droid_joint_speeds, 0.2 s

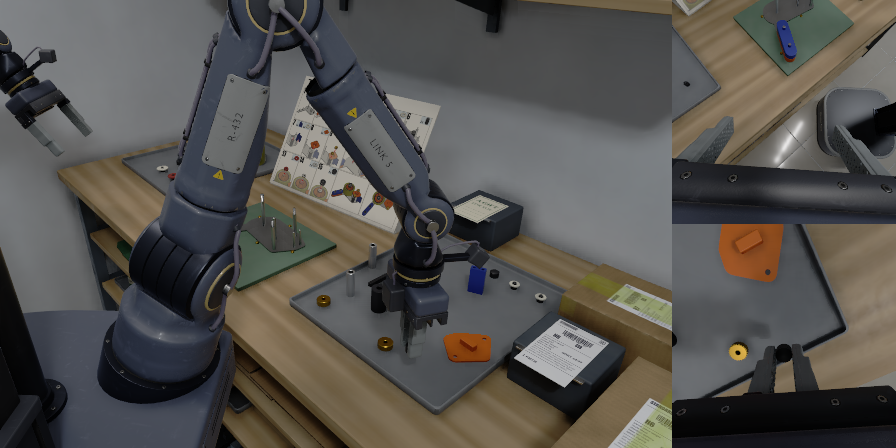R joints 24 5 -58 123 1 35 -10, 112 -503 64, 0 0 -100, -95 -32 0, 17. L joints 17 34 22 73 3 76 -91, 538 172 225, -2 -57 -82, -100 4 0, 110. Torso joints 480. Base. Camera -522 -411 607, 88 3 -47, 3 -100 0

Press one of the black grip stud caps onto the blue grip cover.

[-0.53, -0.84, 0.38, 0.13, -1.43, 0.53, 1.72, 0.93, 0.00, 0.00, 0.00, 0.00, 0.00, 0.00, 0.00, 0.00, 0.000, 0.000, 0.000, 0.00]
